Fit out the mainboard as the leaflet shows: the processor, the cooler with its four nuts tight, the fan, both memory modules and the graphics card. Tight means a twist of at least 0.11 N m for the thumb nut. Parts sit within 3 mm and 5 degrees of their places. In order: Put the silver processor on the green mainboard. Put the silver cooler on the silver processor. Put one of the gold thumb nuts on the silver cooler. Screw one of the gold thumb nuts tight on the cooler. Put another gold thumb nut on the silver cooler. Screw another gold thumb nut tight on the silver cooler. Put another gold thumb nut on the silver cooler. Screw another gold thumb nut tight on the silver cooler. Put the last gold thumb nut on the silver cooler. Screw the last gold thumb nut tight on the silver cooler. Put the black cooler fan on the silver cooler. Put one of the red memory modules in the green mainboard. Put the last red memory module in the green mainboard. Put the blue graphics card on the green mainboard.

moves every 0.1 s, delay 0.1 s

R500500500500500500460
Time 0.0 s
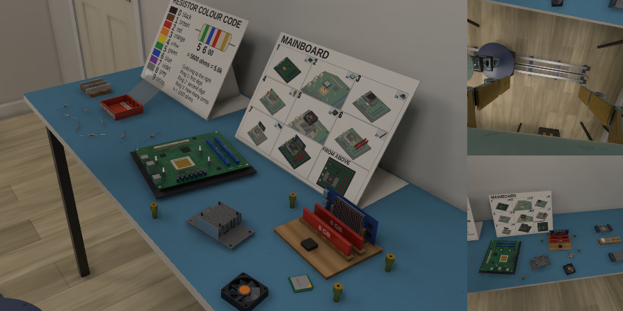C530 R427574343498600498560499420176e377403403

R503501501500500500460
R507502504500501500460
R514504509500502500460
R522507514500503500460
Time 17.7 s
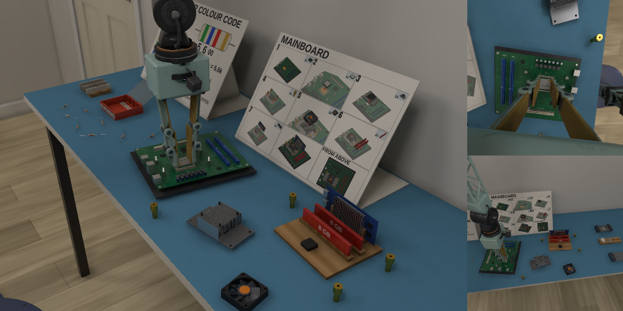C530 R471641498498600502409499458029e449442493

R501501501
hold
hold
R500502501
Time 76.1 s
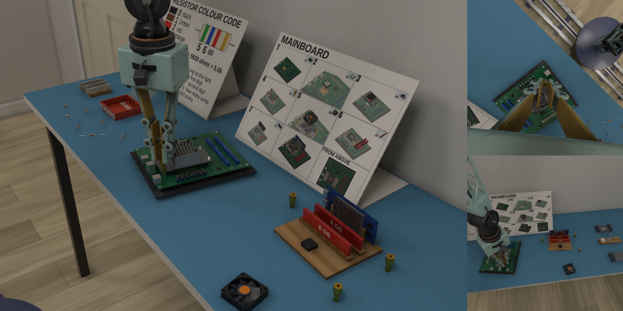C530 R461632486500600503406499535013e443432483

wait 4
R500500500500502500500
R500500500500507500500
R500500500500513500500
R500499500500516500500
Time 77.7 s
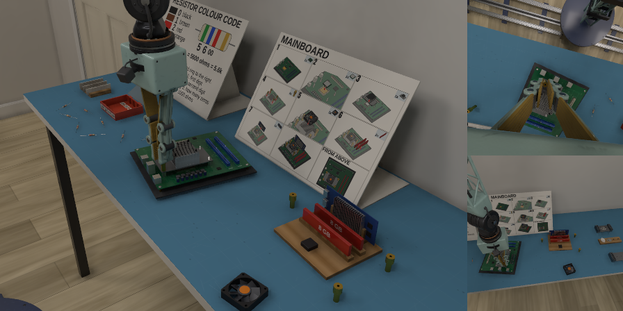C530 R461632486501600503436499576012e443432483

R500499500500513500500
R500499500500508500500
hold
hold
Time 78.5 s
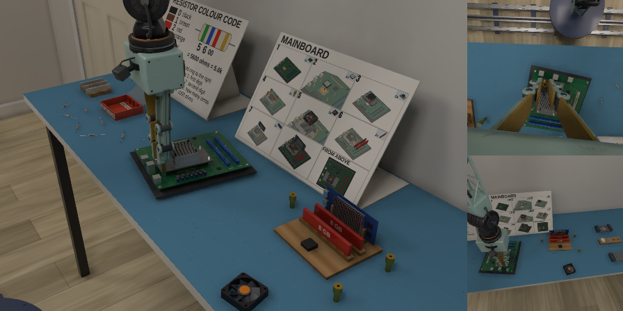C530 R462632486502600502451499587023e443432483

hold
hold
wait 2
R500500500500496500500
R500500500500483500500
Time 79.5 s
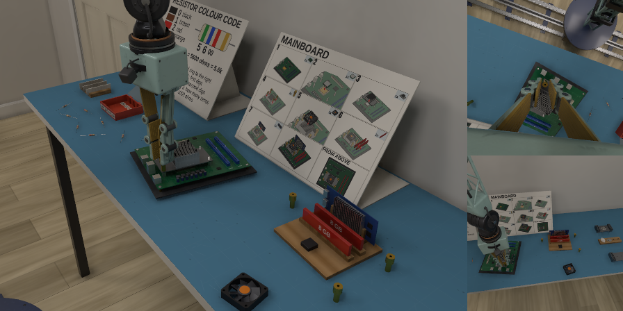C530 R461632486501600503423499564022e443432483

R500500500501464500500
R500500500500463500500
R500500501500463500500
R500500501500464500500
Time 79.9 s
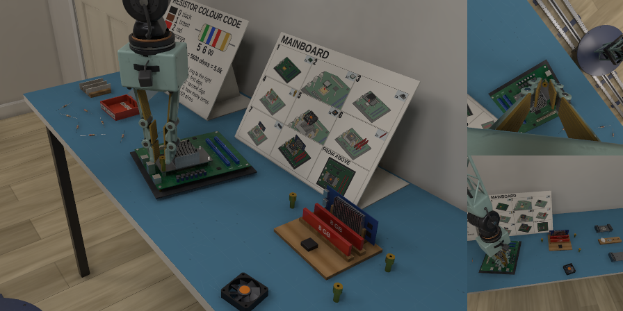C530 R461632486499600504401499516022e443432483

R500500500500464500500
R500500500500464500500
R500500500501464500500
R500500499501464500500
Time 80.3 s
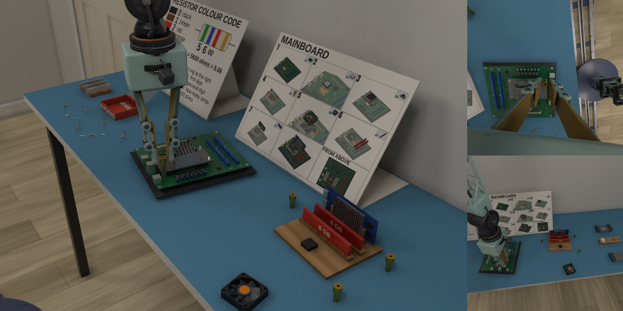C530 R461632486498600503407499464022e443432483

R500500499500463500500
R500500500500463500500
R500500501500464500500
R500500500500464500500
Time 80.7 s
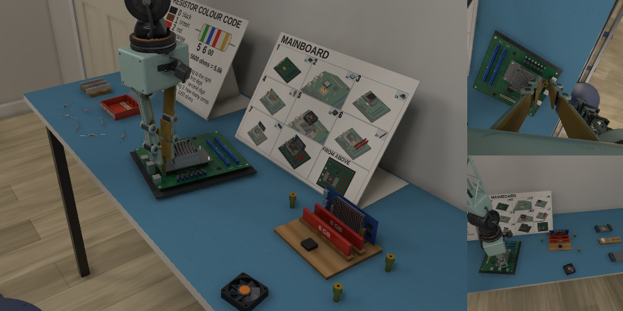C530 R461632485496600502437499422022e443432483

R500500500500464500500
R500500500501464500500
R500500500501465500500
R500500500500463500500
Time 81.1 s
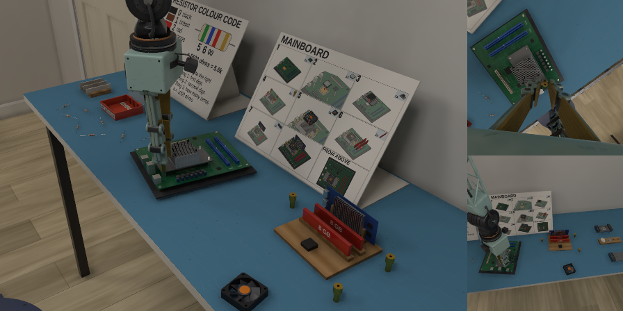C530 R461632485496600500484499401022e443432483

R500500500500463500500
R500500500500464500500
R500500499500471500500
R500500500500485499500
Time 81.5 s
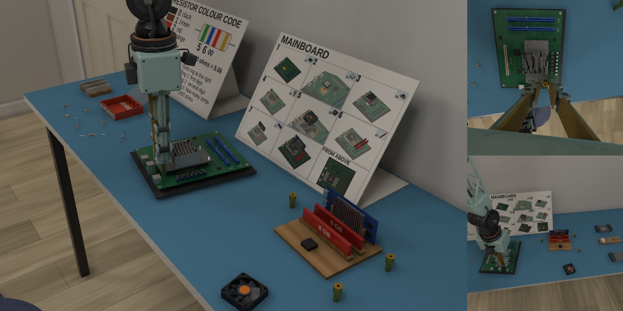C530 R462632484496600498537500407022e443432483

hold
R499500500500500500500
hold
hold
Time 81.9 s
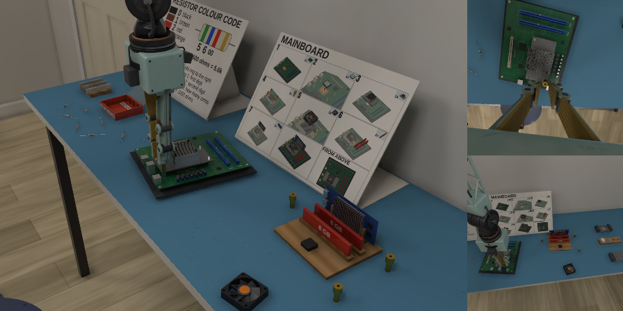C530 R461632484497600498550500413022e443432483

R500500500500501500478
hold
R500500500500500500500
hold
hold
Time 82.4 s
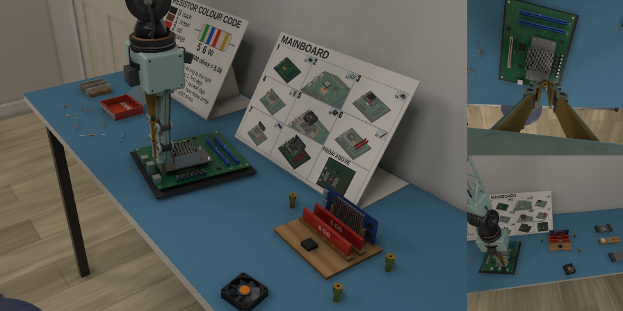C530 R462632484497600498549500413013e443432483

hold
hold
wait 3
R500500500500507500500
R500500500500520500500
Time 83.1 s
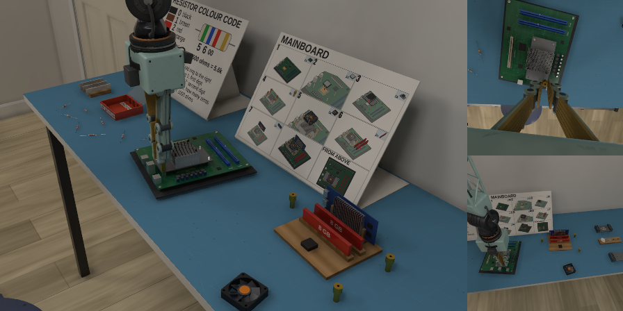C530 R462632484497600498549500413012e443432483

R500500501500531500500
R500500501500536500500
R500500500500536500500
R500500500500536500500
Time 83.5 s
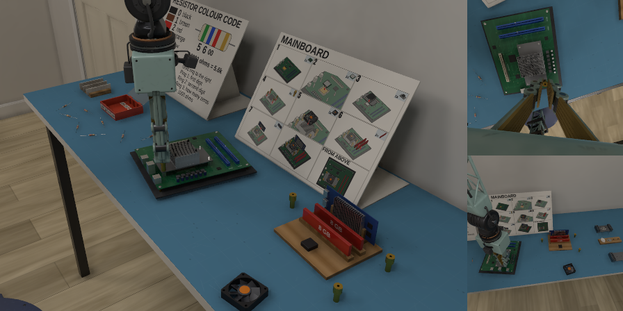C530 R461632485496600500506500400012e443432483

R500500500500536500500
R500500500500536500500
R500500500500536501500
R500500500500536501500
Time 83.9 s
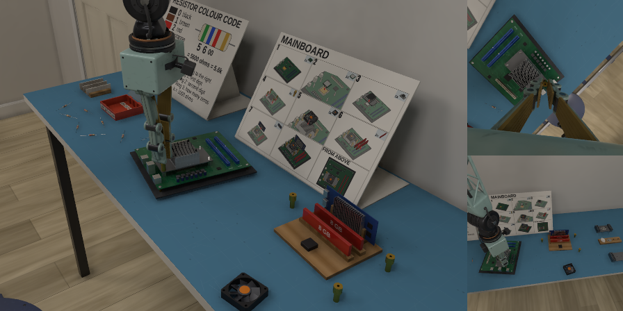C530 R461632485497600501455500411012e443432483

R500500500499536500500
R500500500499536500500
R500500500500537500500
R500500500501537500500
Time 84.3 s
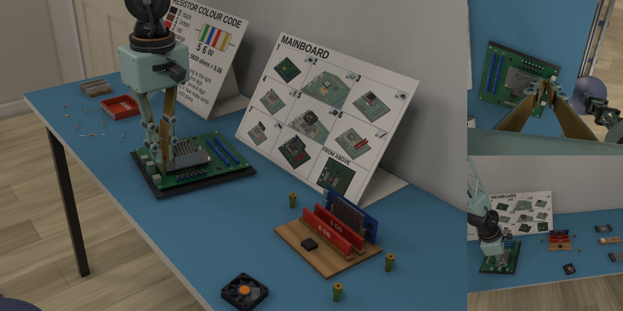C530 R461632486497600502416499445012e443432483

R500500500499536500500
R500500501499536500500
R500500501500538500500
R501499500500538500500
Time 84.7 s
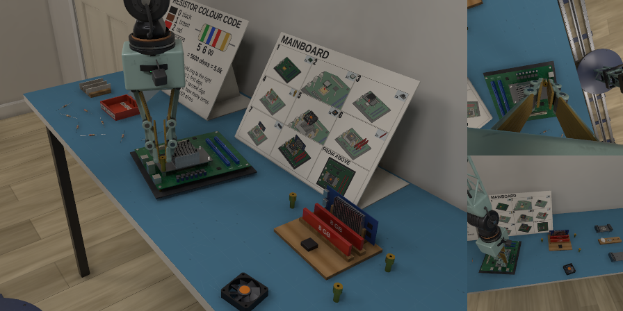C530 R461632486499600503400499495012e443432483

R501498499500536501500
R501498499500536500500
R500499498500536500500
R499500499499536500500
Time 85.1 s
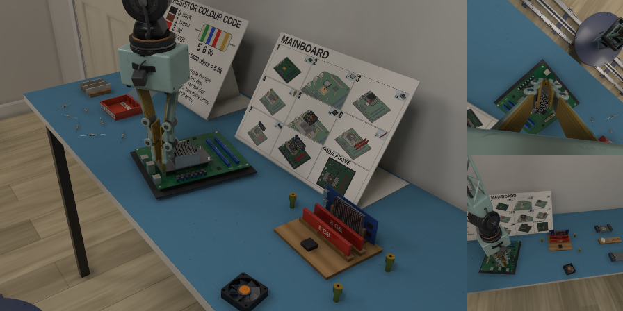C530 R461632486500600504411498546012e443432483

R499501501499536500500
R499501501499536500500
R499501501500527500500
R499501500500513501500
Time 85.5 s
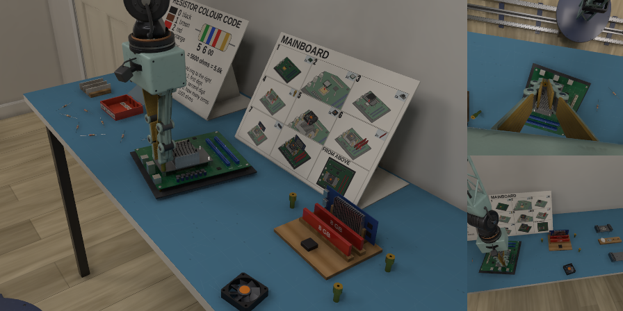C530 R462632487502600502446499584012e443432483

hold
R499501500500500500500
hold
hold
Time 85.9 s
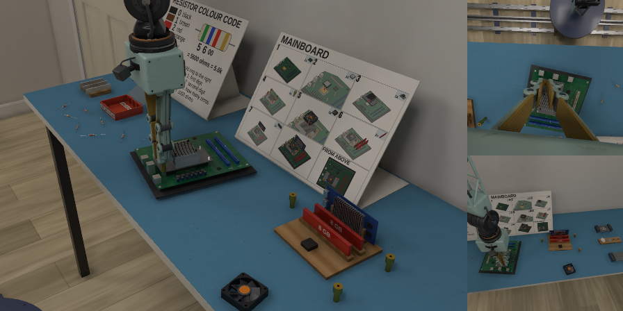C530 R462632487503600503451499587012e443432483

R500500500500500500514
R500500500500500500509
hold
hold
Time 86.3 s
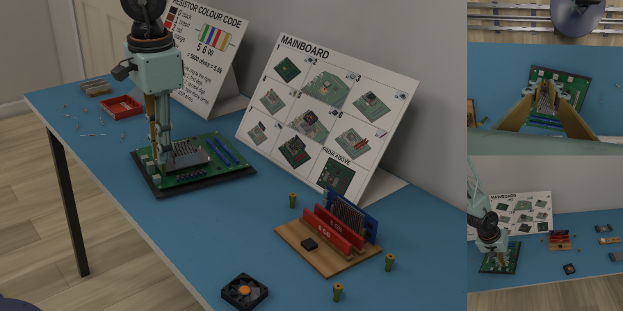C530 R462632487503600502451499587022e443432483

hold
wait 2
R500500500500497500500
R500500500500484500500
R500500500500471500500
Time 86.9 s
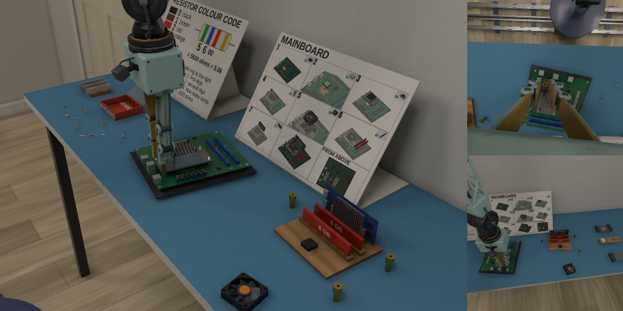C530 R462632487503600502450499586022e443432483

R500500500501464500500
R500500500501463500500
R500500500501462500500
R500500500501462500500
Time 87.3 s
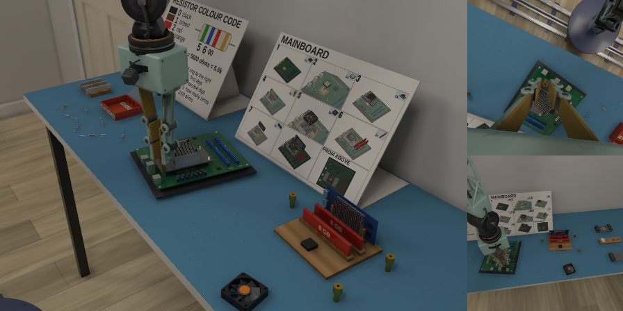C530 R461632486501600504417499556022e443432483

R500500500500463500500
R500500500500464499500
R500500500500464499500
R499500499501464500500
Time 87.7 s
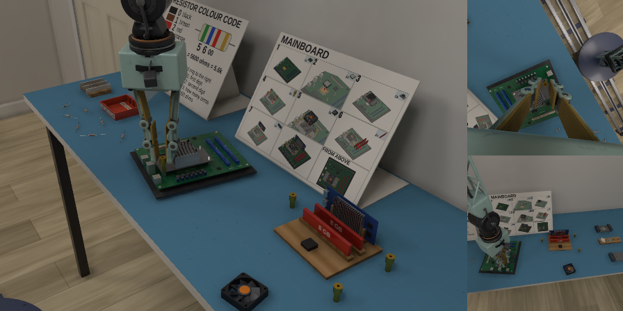C530 R461632486500600504400499505022e443432482

R500500499501464500500
R500500500500463500500
R500500500500463500500
R500500500500464500500
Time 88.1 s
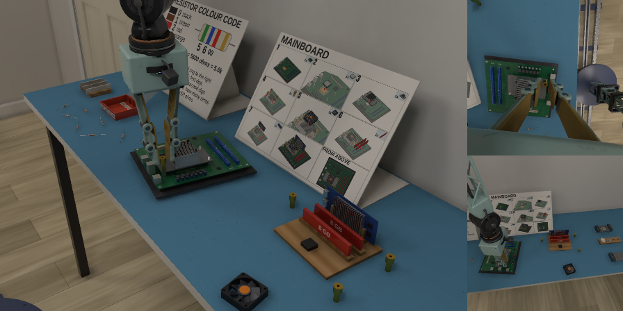C530 R461632485498600504411500454022e443432482

R499501500500464500500
R499500501500464500500
R500500500500464500500
R500500499500465500500
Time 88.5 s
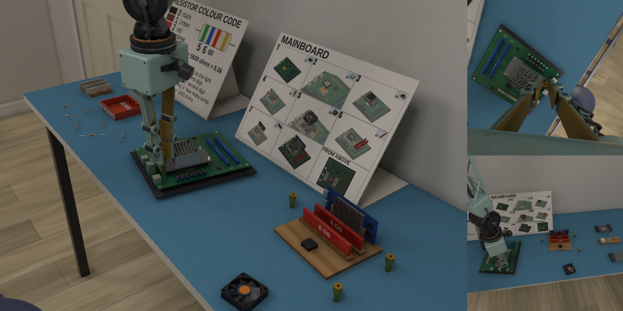C530 R461632485496600502447500415022e443433482

R500500500500465500500
R500500501500464500500
R500500500500464500500
R500501500500464500500
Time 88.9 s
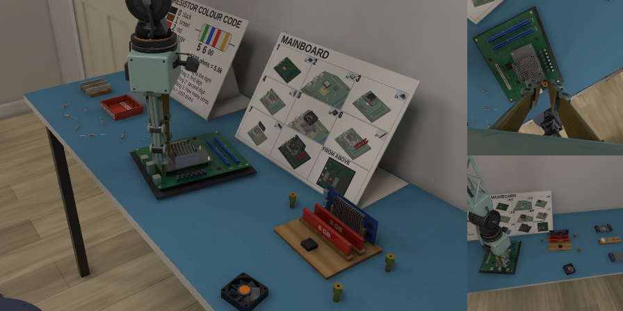C530 R461632485495600500497500400022e443433483

R500500500500464500500
R500500500500470500500
R501500500500483500500
hold
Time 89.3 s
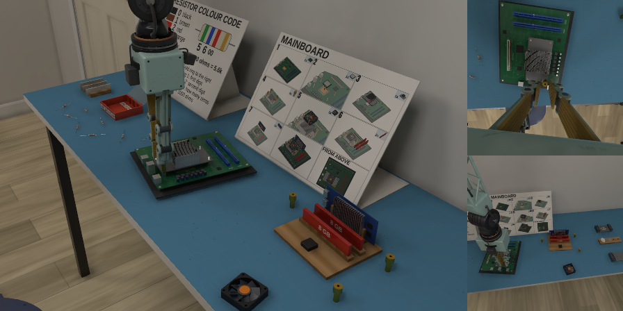C530 R461632485496600498545500411022e443433483

hold
hold
hold
R500500500500500500478
hold
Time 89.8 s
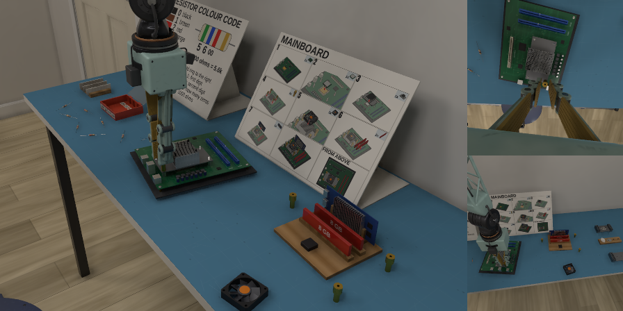C530 R462632485496600498549500413022e443433483

hold
hold
hold
hold
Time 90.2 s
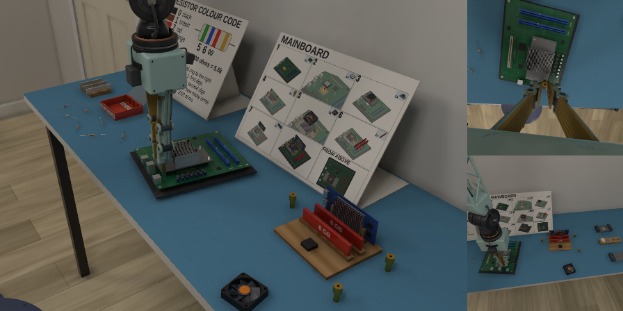C530 R462632485496600498549500413013e443433483

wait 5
R500500500500506500500
R500500500500519500500
R500500500500531500500
R500500500500536500500
